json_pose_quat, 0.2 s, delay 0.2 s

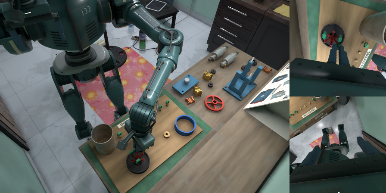R 245 -109 420, 0 0 -100, 0 -100 0, 110. L 565 64 108, 2 -10 -99, -98 -20 0, 8. Base. Camera 842 -41 808, -54 26 -80, 43 90 1
{"right": {"position": [0.245, -0.109, 0.420], "rotation": [0.000, -1.000, 0.000, 0.000], "gripper": 0.110}, "left": {"position": [0.565, 0.064, 0.108], "rotation": [0.033, 0.774, -0.631, 0.042], "gripper": 0.008}, "base": [0.000, 0.000, 0.000]}

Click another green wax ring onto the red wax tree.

{"right": {"position": [0.246, -0.109, 0.420]}, "left": {"position": [0.565, 0.064, 0.104], "gripper": 0.007}}
